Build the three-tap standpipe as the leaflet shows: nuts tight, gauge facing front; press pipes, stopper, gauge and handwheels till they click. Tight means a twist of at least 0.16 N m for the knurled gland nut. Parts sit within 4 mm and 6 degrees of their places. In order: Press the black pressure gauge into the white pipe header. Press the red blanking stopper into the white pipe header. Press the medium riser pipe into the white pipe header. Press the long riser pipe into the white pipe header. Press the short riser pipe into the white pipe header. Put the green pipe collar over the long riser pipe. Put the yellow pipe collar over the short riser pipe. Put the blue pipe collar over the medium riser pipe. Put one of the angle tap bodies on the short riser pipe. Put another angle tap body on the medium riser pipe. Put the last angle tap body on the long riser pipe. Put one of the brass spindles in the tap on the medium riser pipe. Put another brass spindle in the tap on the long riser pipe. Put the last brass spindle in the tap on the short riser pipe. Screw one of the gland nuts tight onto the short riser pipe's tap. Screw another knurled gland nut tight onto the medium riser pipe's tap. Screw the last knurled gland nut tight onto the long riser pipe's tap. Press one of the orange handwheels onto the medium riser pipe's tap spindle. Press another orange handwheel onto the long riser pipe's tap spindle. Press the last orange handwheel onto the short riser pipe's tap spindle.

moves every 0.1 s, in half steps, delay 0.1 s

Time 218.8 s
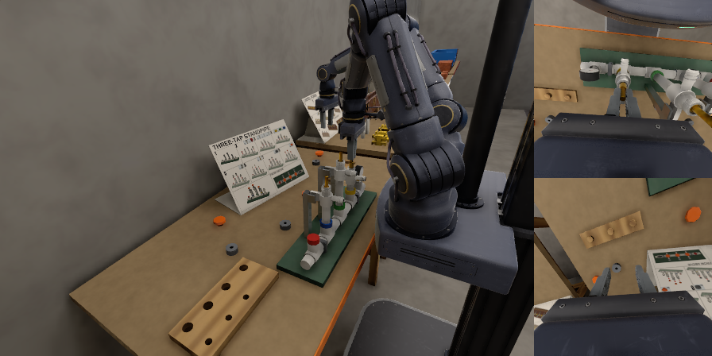C526 R560596572500600500427500432044e614503526 L565598481501600499445500416009e557491420

L502510496
L500510496
L499510497
L499510497
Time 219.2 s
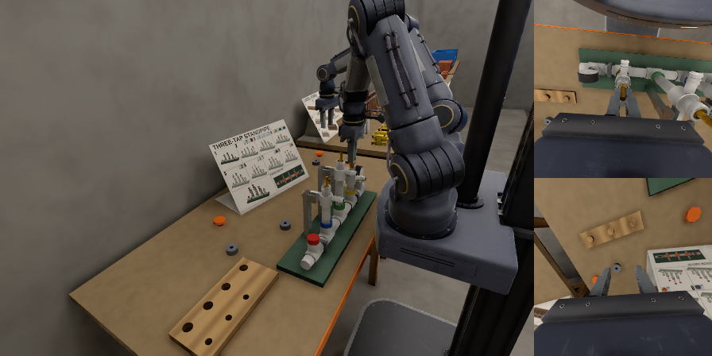C526 R560596572500600500427500432044e614503526 L565601481501600499445500416009e557492422

L501510498
L501508498
L501508498
L499508497
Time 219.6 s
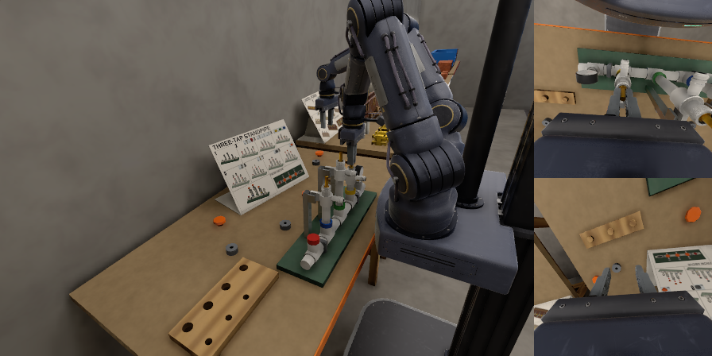C526 R560596572500600500427500432044e614503526 L565603481501600499445500416009e557492423

L500510496
L500514496
L499498497
hold
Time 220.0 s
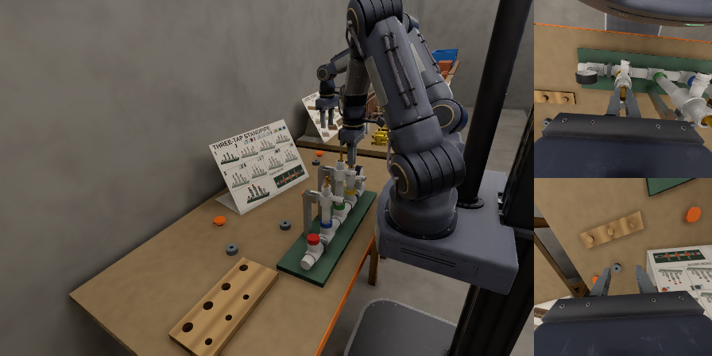C526 R560596572500600500427500432044e614503526 L565604481500600500445500416009e557492424

hold
hold
L502498496
hold
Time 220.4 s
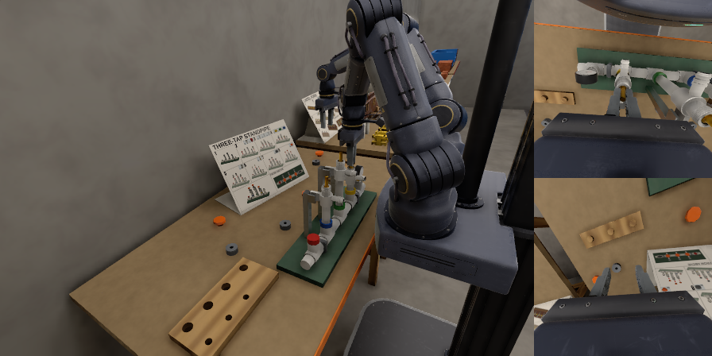C526 R560596572500600500427500432044e614503526 L564604481501600499445500416009e557492424

L502498496500500500517
hold
hold
hold
hold
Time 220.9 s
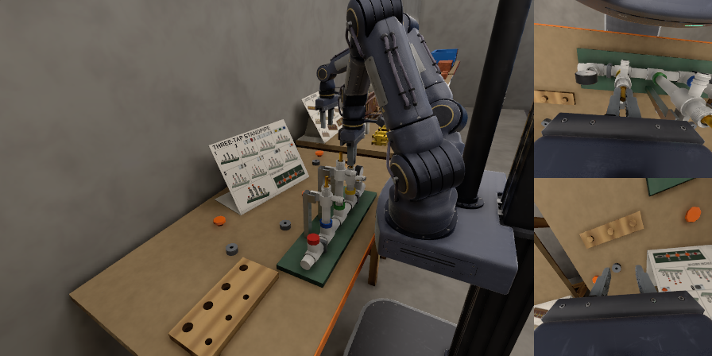C526 R560596572500600500427500432044e614503526 L565603481501600499445500416016e557492424

hold
hold
hold
L499474497
L495450497503500499538
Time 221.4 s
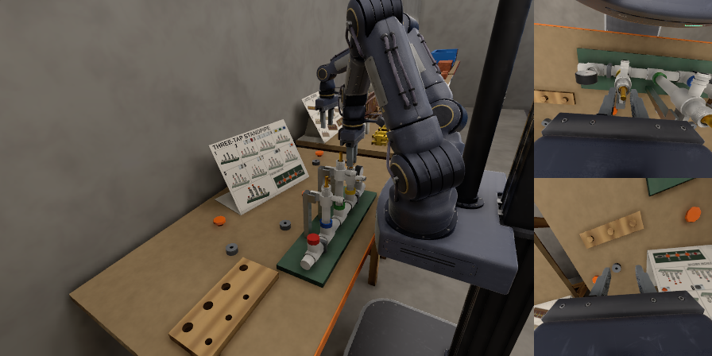C526 R560596572500600500427500432044e614503526 L565603481501600499445499416026e557492424

L470432497
L440434491500502500500
L410452483
L395480478
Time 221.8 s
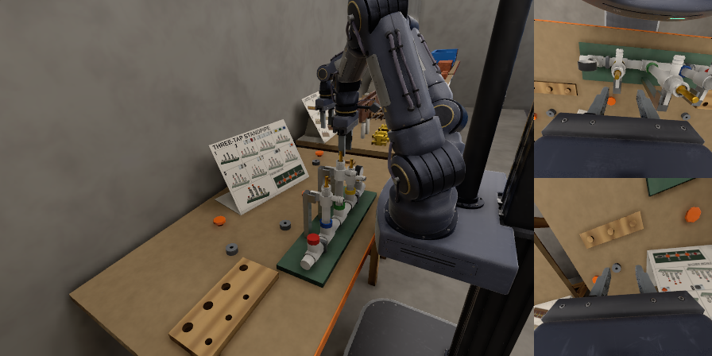C526 R560596572500600500427500432044e614503526 L556590480501600500445500417057e555490415

L392504471
L390518466
L393524459
L395530455
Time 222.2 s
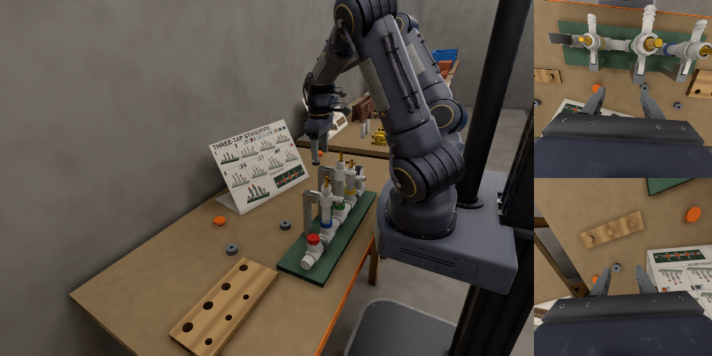C526 R560596572500600500427500432044e614503526 L534591475501600500445500417064e548491410

L399534451
L404540446
L405544444
L407546443
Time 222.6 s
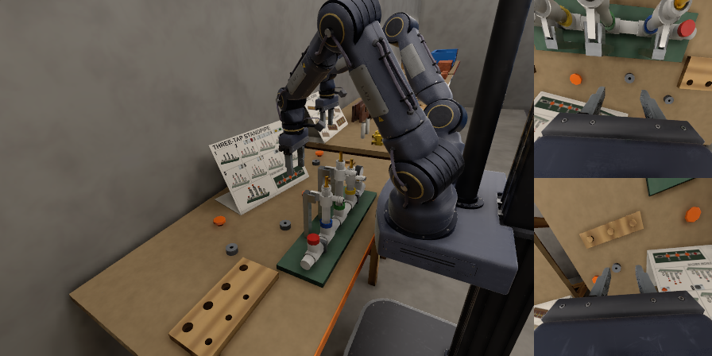C526 R560596572500600500427500432044e614503526 L513599465501600499445500417064e540494407

L409546444501498503500
L413546446
L413546446
L413546446
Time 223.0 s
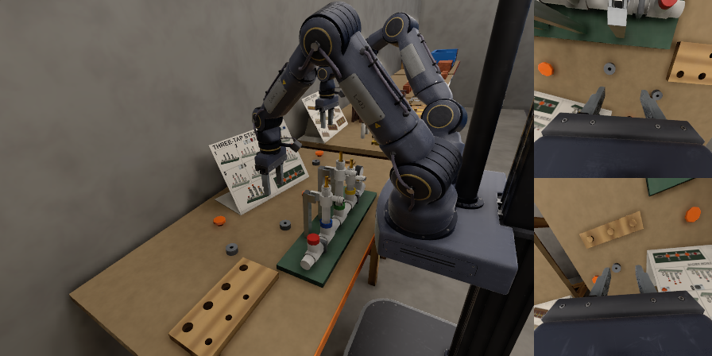C526 R560596572500600500427500432044e614503526 L494609454501600500445500416064e531499406

L407548448
L408550455
L406558456
L411562459
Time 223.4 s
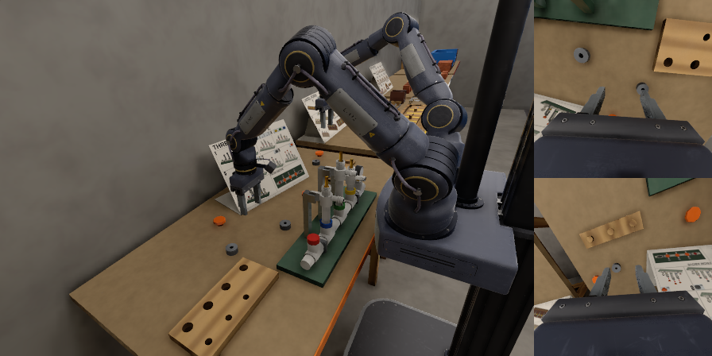C526 R560596572500600500427500432044e614503526 L475620444501600500445500416064e520508405

L420568459
L431576464
L458572477
L482560491
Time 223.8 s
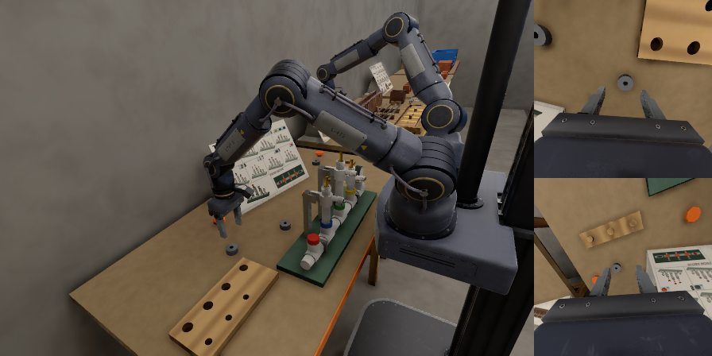C526 R560596572500600500427500432044e614503526 L459634437501600500445500416064e509522404

L498534499
L502512501
hold
hold
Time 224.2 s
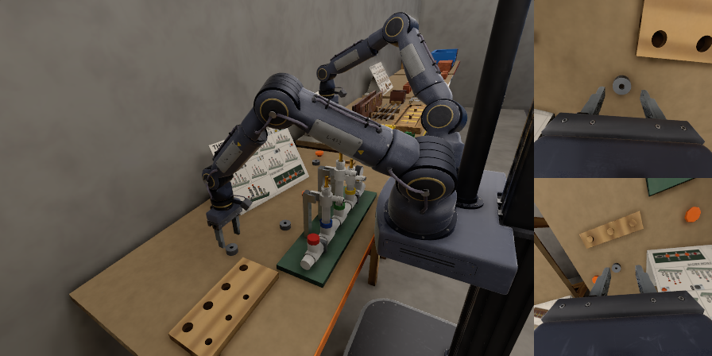C526 R560596572501600500427500432044e614503526 L458641436500600500445500416064e505528405

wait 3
L503498499
hold
L502498501
hold
L503498499
L501508498
L500524500
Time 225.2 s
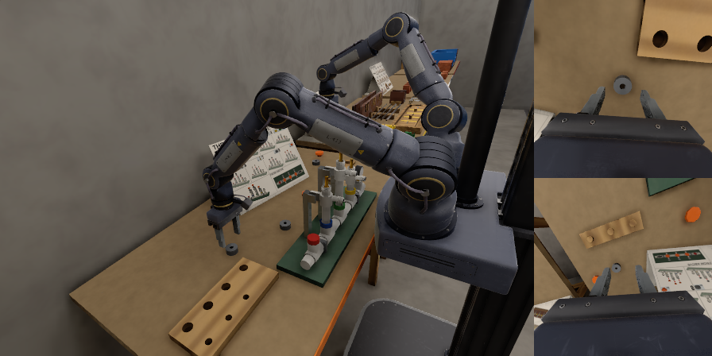C526 R560596572501600500427500432044e614503526 L458641437500600500445500416064e505528406

L499540502
L499546502
L500540500
L500532500
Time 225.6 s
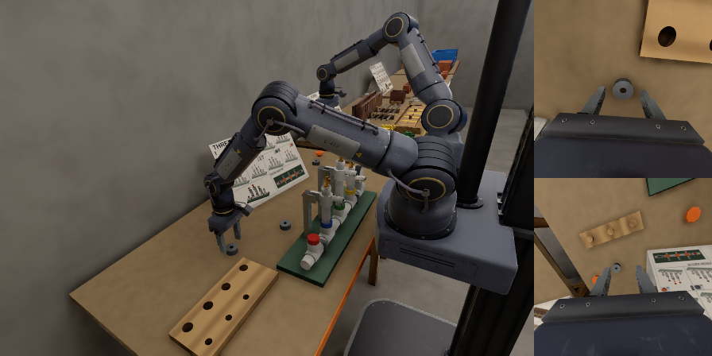C526 R560596572501600500427500432044e614503526 L457648437500600500445500416064e503533407

L503520499
L503508499
hold
hold
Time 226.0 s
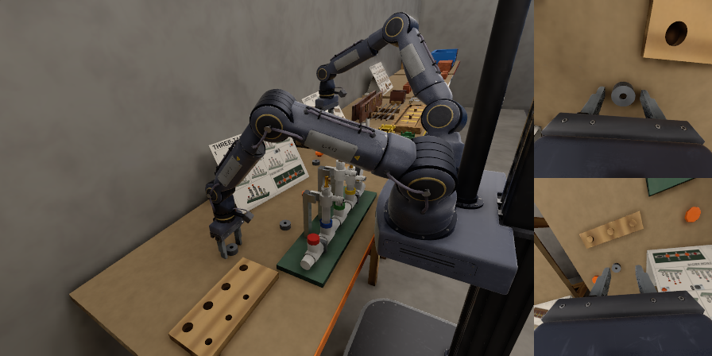C526 R560596572501600500427500432044e614503526 L457653437500600500445500416064e502536408

L500498500500500500465
hold
hold
hold
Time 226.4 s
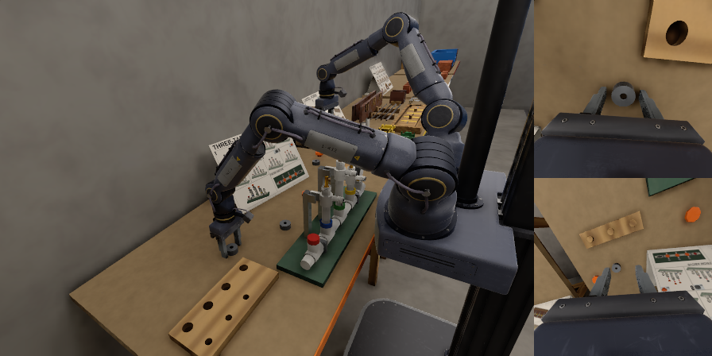C526 R560596572501600500427500432044e614503526 L457653437500600500445500416052e502536408

hold
hold
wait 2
L512476503502494501500
L527454513502486501500
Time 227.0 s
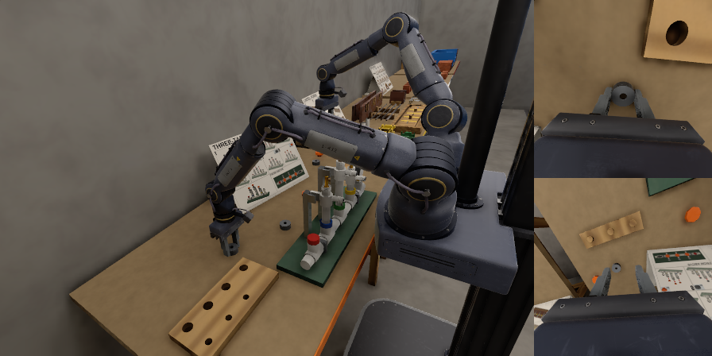C526 R560596572501600500427500432044e614503526 L457653437500600500445500416039e502536408

L559448529500468500500
L590460544498452499500
L610472554500442500500
L616478559500438500500
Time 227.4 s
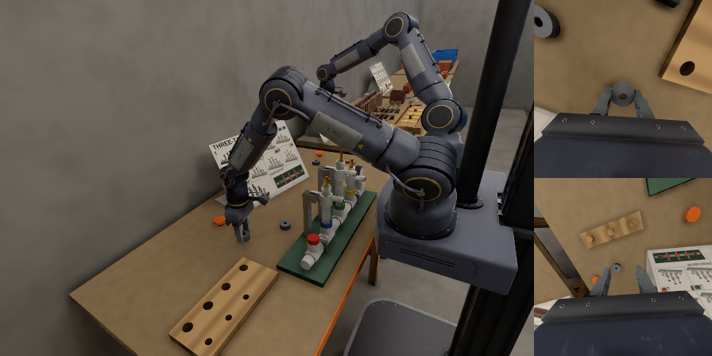C526 R560596572501600500427500432044e614503526 L471644444500600500469500405039e508525412

L611480561501436498500
L608476566501434498500
L596466567500434500500
L587454572500434500500
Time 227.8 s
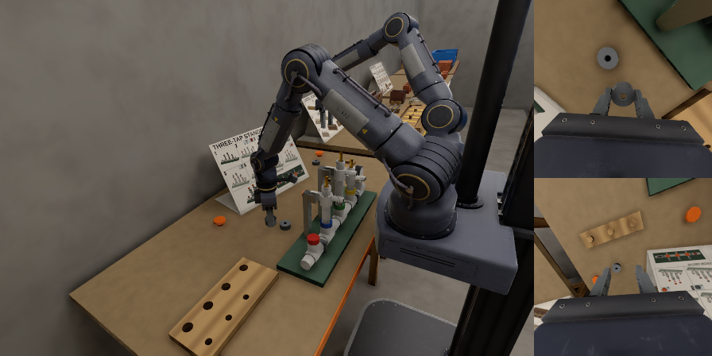C526 R560596572501600500427500432044e614503526 L493639457500600501514501401039e522515426

L570440575501434498500e575466541
L558428577501436498500e574466532
L544418573500440500500e573470524
L545412571500442500500
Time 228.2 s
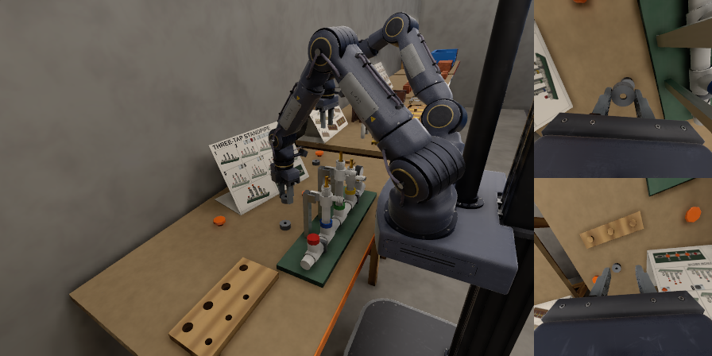C526 R560596572501600500427500432044e614503526 L507627473500600501556501417039e538508436

L559412558500444500500
L576412544500444500500
L591416527500446500500
L600422514500450500500
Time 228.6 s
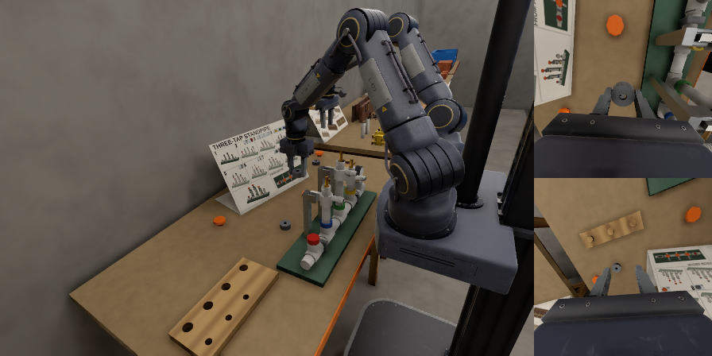C526 R560596572501600500427500432044e614503526 L520609484499600500584501446039e555500437

L606430501500454500500
L609438491501458498500
L612444486501458498500
L613454484500458500500
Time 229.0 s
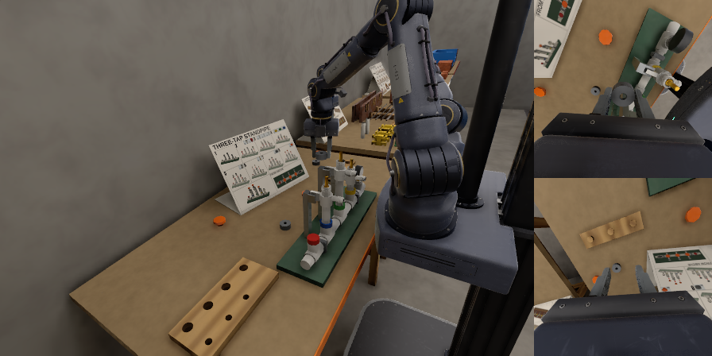C526 R560596572501600500427500432044e614503526 L542595485500600501597501476039e574492430

L609476482498460499500
L596504485498464499500
L565530490500476500500
L529542494500490500500
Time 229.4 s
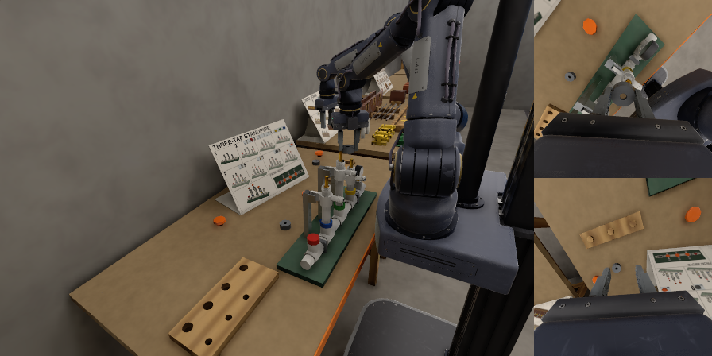C526 R560596572501600500427500432044e614503526 L563592482499600500600501503039e588489422

L506530496
L499512497
hold
hold
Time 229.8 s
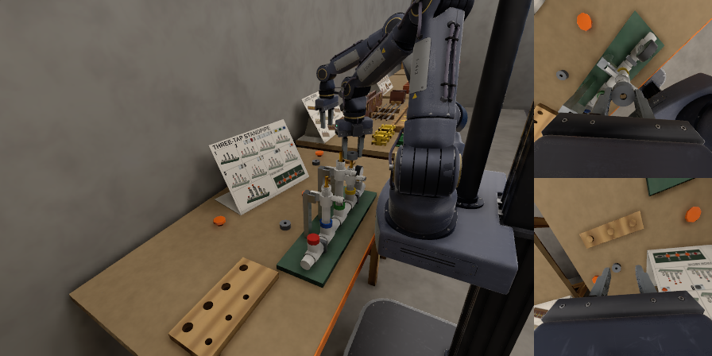C526 R560596572501600500427500432044e614503526 L565597482499600500600501505039e591491425

L501498498
hold
hold
L501502494
L501504494503500499500
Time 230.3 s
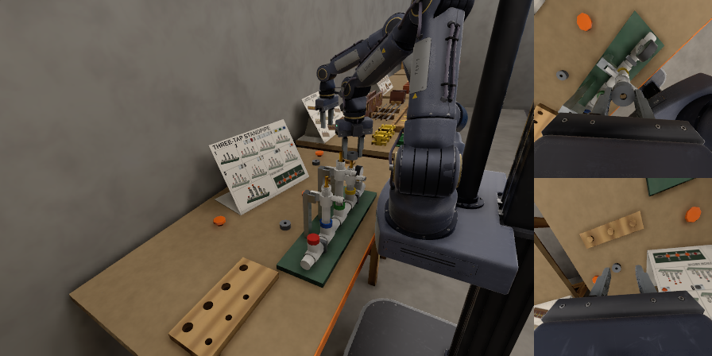C526 R560596572500600500427500432044e614503526 L565597482499600500600501505039e591491425

L501506494
L500506496
L500506496
L500508496
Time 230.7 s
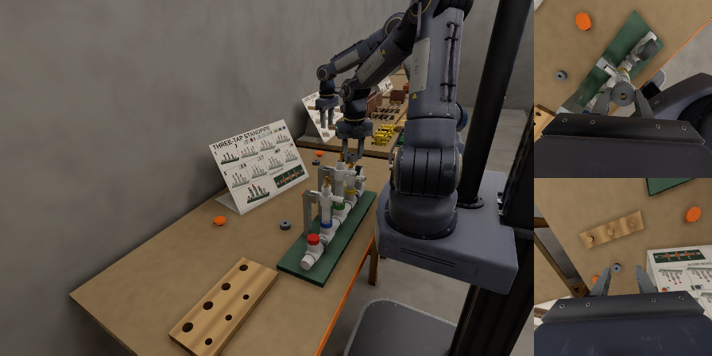C526 R560596572500600500427500432044e614503526 L565599481500600501600500505039e590490425

L500508496
L499508497
L501508498
L501508498
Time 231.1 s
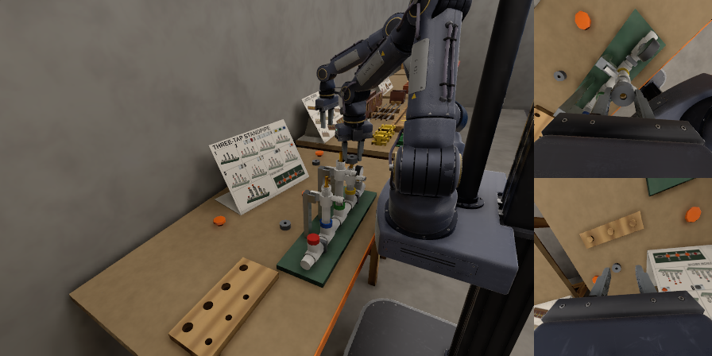C526 R560596572500600500427500432044e614503526 L565600481500600501600500505039e590491426

L502506496
L500508496500496500500
L500512496500488500500
L501512498500482500500e520510514
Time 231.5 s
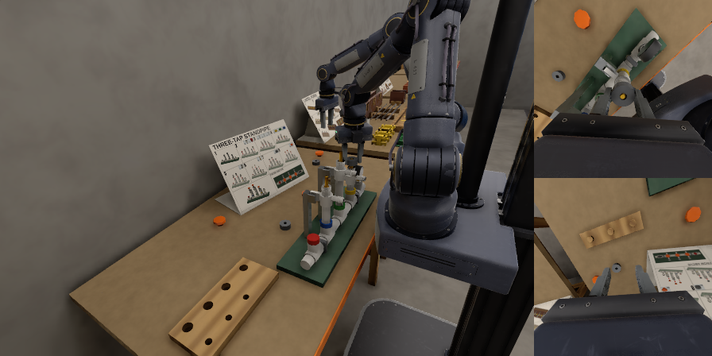C526 R560596572500600500427500432044e614503526 L565602481500600501600500507039e590491427

L503510499502482501500e526512515
L503510499502482501500e525512512
L502510496500480500500e522512513
L500510496500484500500e520512514
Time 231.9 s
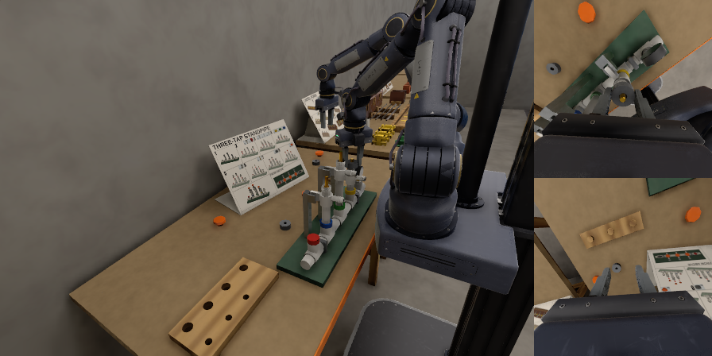C526 R560596572500600500427500432044e614503526 L565605481500600501598500520039e594494430

L499510497e515510514
L501512498e509510513
L501512498
L502512496
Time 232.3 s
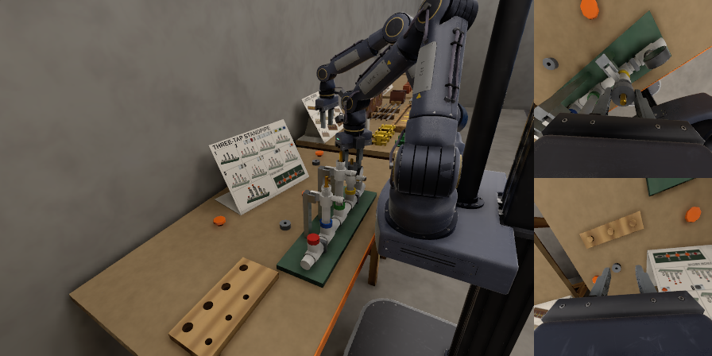C526 R560596572500600500427500432044e614503526 L565607481499600501597500525039e598496432

L501516498
L501498498
hold
L502496496
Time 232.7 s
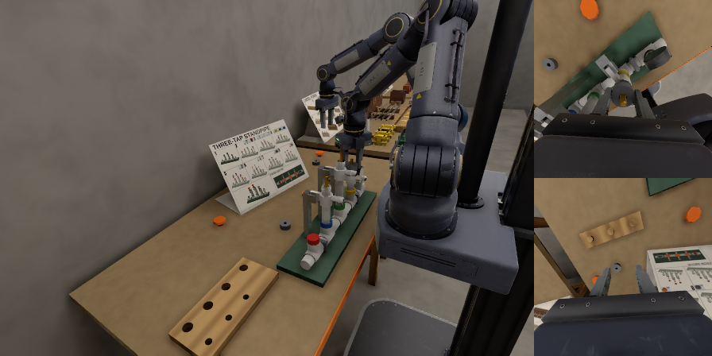C526 R560597572501600500427500432044e614503526 L565607481499600501597500525039e598496433

hold
hold
hold
L502498496500546500500
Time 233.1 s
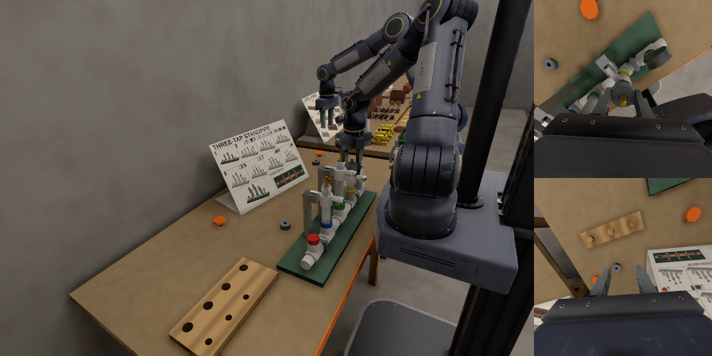C526 R560596572500600500427500432044e614503526 L565607481499600501597501525039e598496432

L502498496500590500500
L502498496500612500500
L502496496500614500500
L502498496500614500500
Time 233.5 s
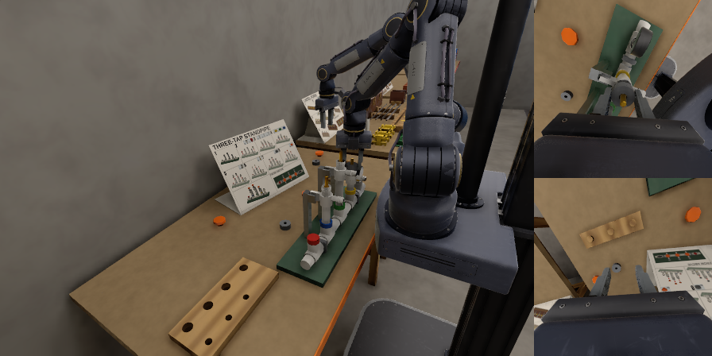C526 R560596572500600500427500432044e614503526 L565608481499600501594501465039e591494431

L502498496500614500500
L501498498498612499500
L501498498497614501500
L501498498500614500500
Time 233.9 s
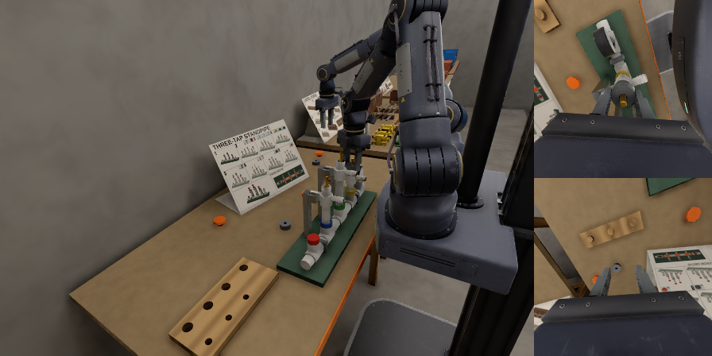C526 R560596572500600500427500432044e614503526 L565608481500600501539501408039e581491429

L501498498500614500500
L501496498500614500500
L503496499500616500500
L503498499500614500500
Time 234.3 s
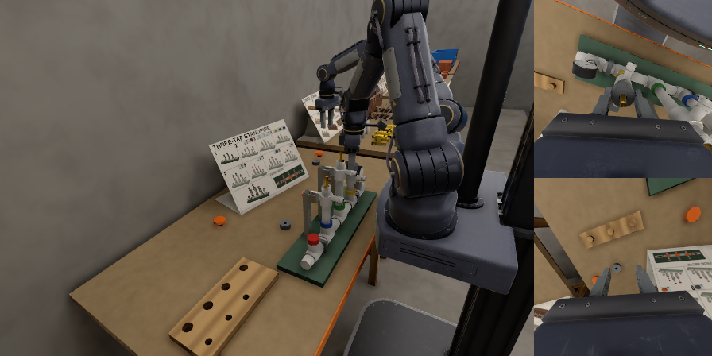C526 R560596572500600500427500432044e614503526 L565607481500600501460501409039e571491427

L501498498500616500500
L501498498500614500500
L501498498500614500500
L501500498500612500500
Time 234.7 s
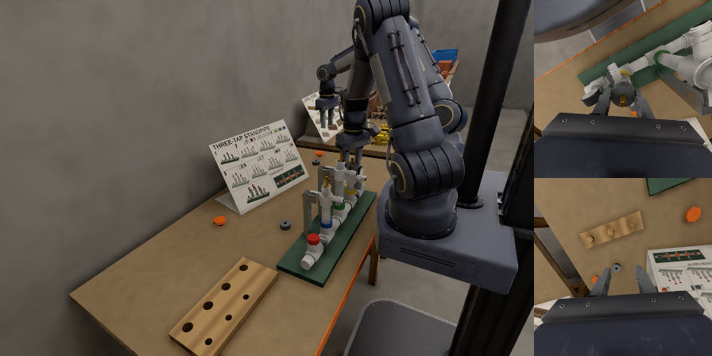C526 R560596572500600500427500432044e614503526 L565607481500600500405500468039e561492426

L501500498500614500500
L502498496502616501500
L504498497502616501500
L504498497500614500500
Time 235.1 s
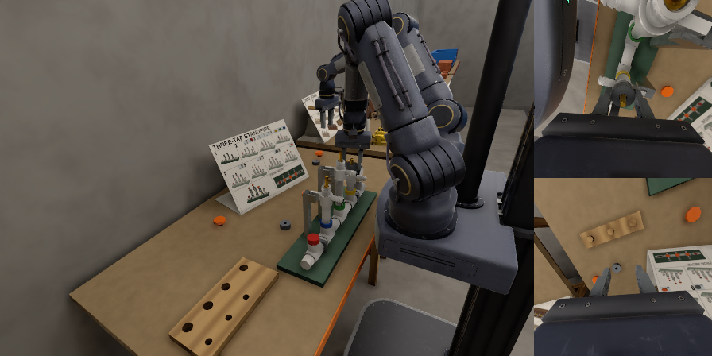C526 R560596572500600500427500432044e614503526 L565607481500600501412499547039e552495425

L504500497500612500500
L502500496500614500500
L502500496500614500500
L502498496500616500500
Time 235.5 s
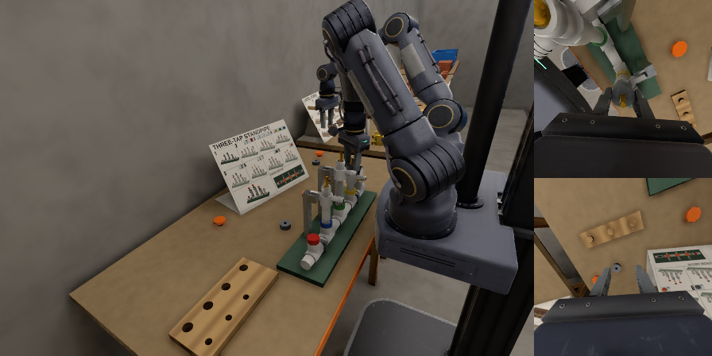C526 R560596572500600500427500432044e614503526 L565608481499600501473499596039e544498425

L502498496500616500500
L502498496500614500500
L502500496499616502500
L501498498500614500500
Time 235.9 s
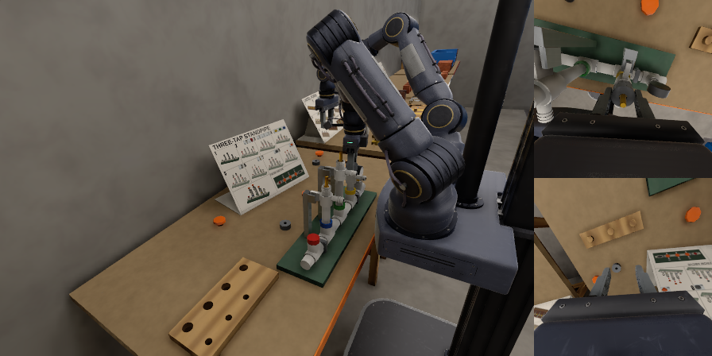C526 R560596572500600500427500432044e614503526 L565608481499600501552500586039e536502425

L501498498500616500500
L501498498500614500500
L502500496500614500500
L501500498500612500500
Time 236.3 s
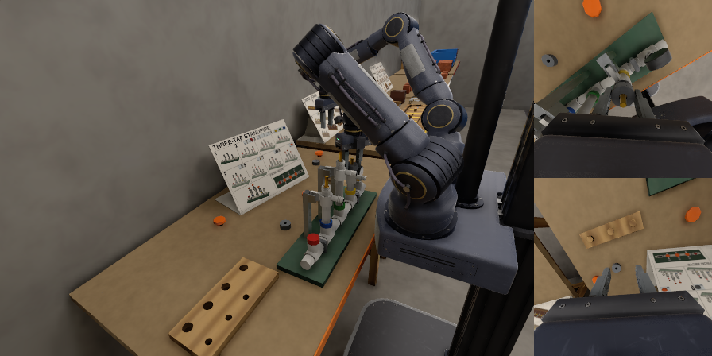C526 R560596572500600500427500432044e614503526 L565608481499600501598501520039e529508425

L501500498500606500514
L501498498500568500512
L501498498500526500500
hold
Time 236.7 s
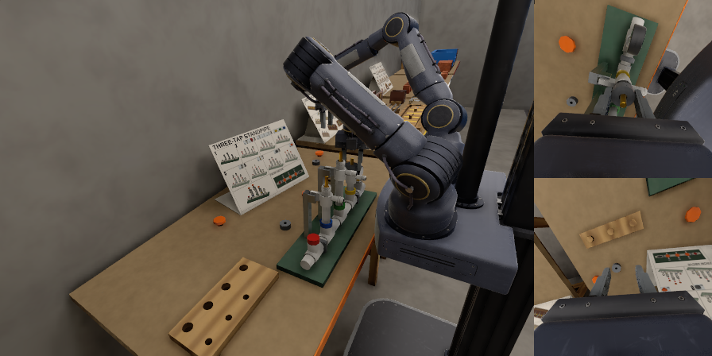C526 R560596572500600500427500432044e614503526 L565608481499600501592501461046e523513425

L502500496500492500500
L501500498501454498500
L501498498501412498500
L502498501501390498500
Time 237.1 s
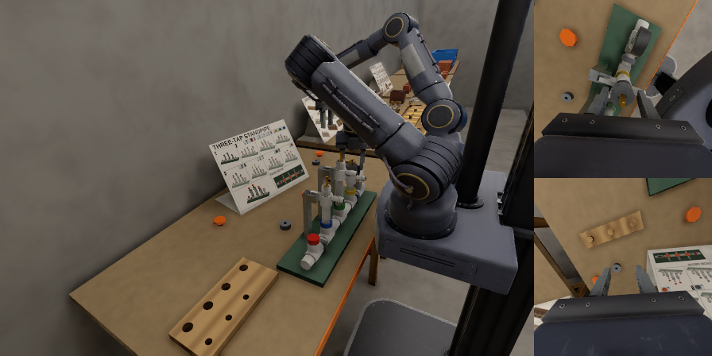C526 R560596572501600500427500432044e614503526 L565608481500600501598500480051e524512425

L501498498500382500500
L501498498500382500500
L499498497500382500500
L501500498501384498500
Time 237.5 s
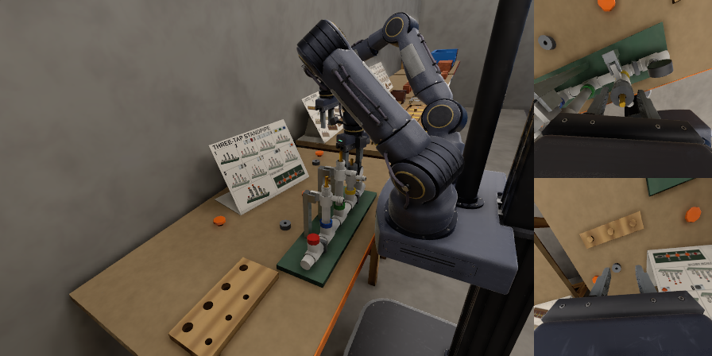C526 R560596572501600500427500432044e614503526 L565608481500600501581500558051e531506425

L501500498501384498500
L502498496500384500500
L500498496500386500500
L500498496500384500500
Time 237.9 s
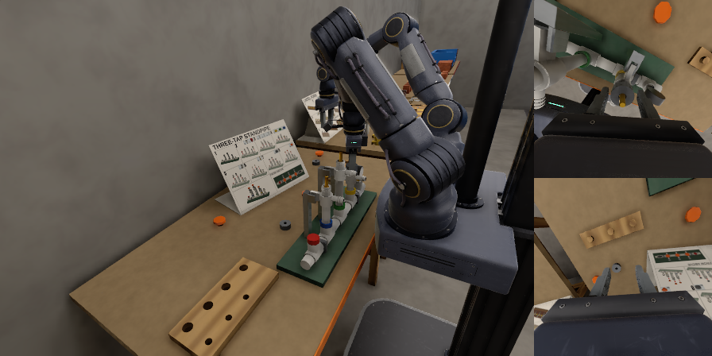C526 R560596572501600500427500432044e614503526 L565608481500600500511500599051e538501425

L502498496501384498500
L501498498500384500500
L502498496500386500500
L502498496500384500500
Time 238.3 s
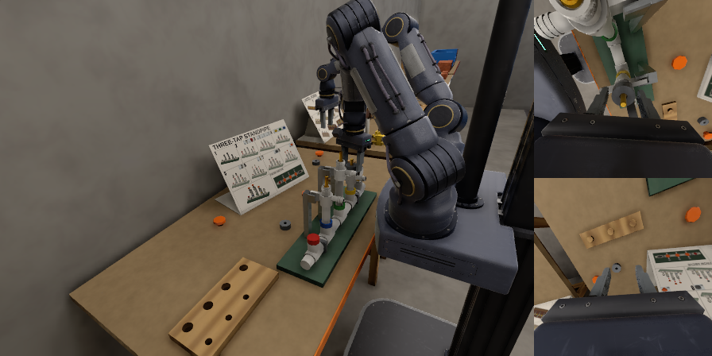C526 R560596572501600500427500432044e614503526 L565608481500600500435500576051e546497425

L502498496501384498500
L499500497501386498500
L499500497501384498500
L499498497500382500500
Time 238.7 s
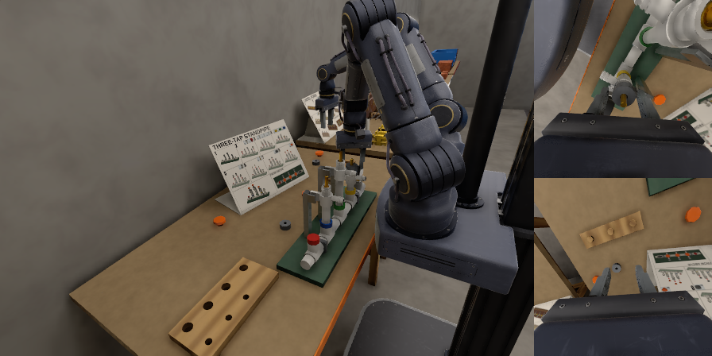C526 R560596572501600500427500432044e614503526 L565608481500600501400500504051e555494426

L501498498500382500500
L501498498500384500500
L502500496501384498500
L502500496501386498500
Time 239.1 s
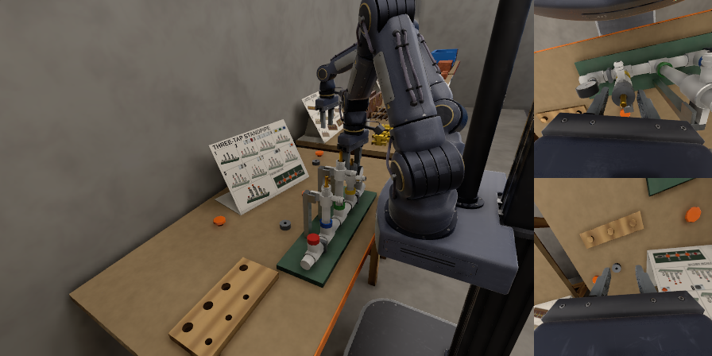C526 R560596572501600500427500432044e614503526 L565608481500600501431500428051e564492427

L500500496500386500500
L501498498500384500500
L501498498501386498500
L499500497503384499500
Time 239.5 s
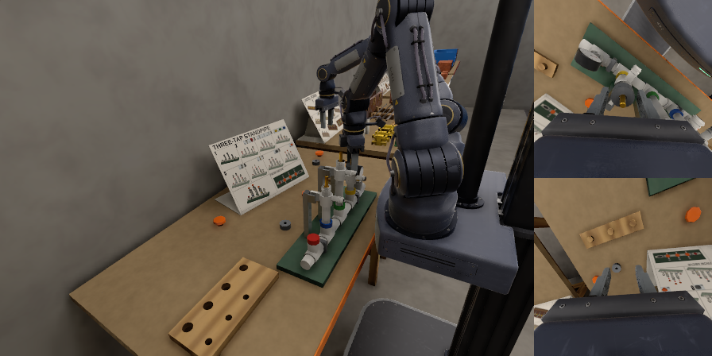C526 R560596572501600500427500432044e614503526 L565608481500600501506501400051e573491428

L500500496500386500500
L502500496500386500500
L501498498500394500500
L499498497500430500500
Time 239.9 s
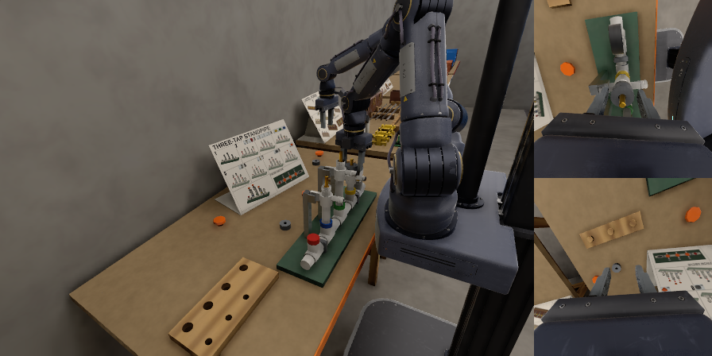C526 R560596572501600500427500432044e614503526 L565608481500600501577501437051e583492430

L499498497500474500500
L499500497
L501500498502500501477
hold
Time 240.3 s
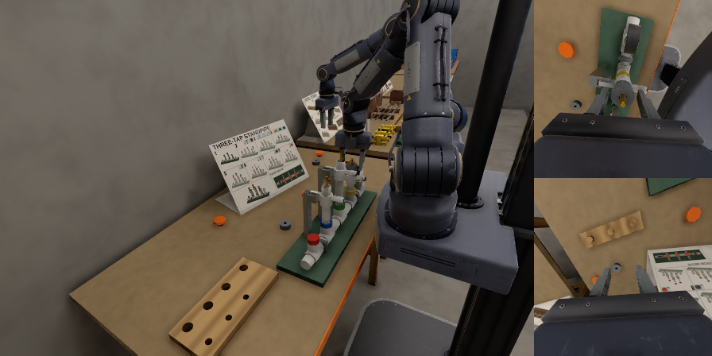C526 R560596572500600500427500432044e614503526 L565608481500600501589501454051e587493431

hold
hold
hold
hold
